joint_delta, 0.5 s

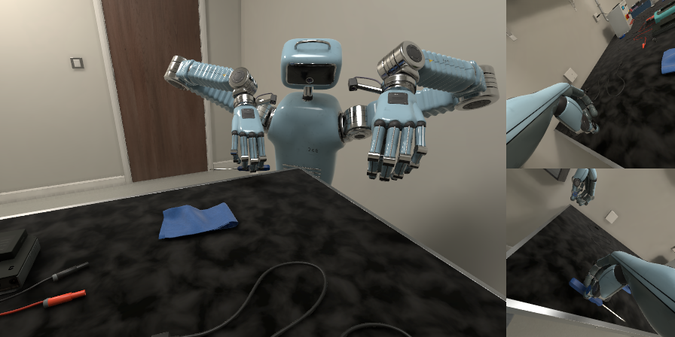R joints 141 88 -93 140 88 -58 61, 469 -67 55, -8 -4 -100, 88 47 -9, 7, tips 16 77 125, 24 100 127, 6 101 128, -11 98 122, -28 98 107. L joints 145 95 -99 117 84 -69 54, 590 229 133, 0 0 -100, -100 0 0, 20, tips 16 -71 126, 25 -107 127, 6 -108 127, -12 -108 122, -28 -111 106. Torso joints 191. Camera 1134 183 334, -86 -33 -38, -36 93 1

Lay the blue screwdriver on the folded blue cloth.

R507498473473501524467493t501506497i499494498m500493497r500500500l500499500 L500500500500500500500499t500500500i500500500m500500500r500500500l501500500
